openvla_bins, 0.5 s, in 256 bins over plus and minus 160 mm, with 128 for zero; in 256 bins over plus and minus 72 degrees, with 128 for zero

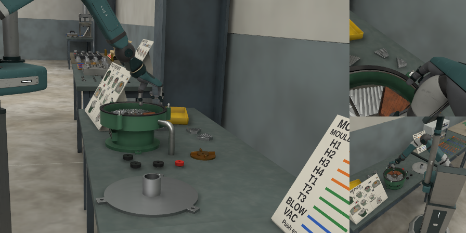R -95 -55 1595, -9 91 40, 96 -2 27, 41, tips 15 8 125, 15 86 125, 6 44 74. Base. Camera 482, 4 -97 -23

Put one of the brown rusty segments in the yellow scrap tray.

126 158 135 128 128 128 110 128 128 128 128 128 128 128 128 128 128 128 128
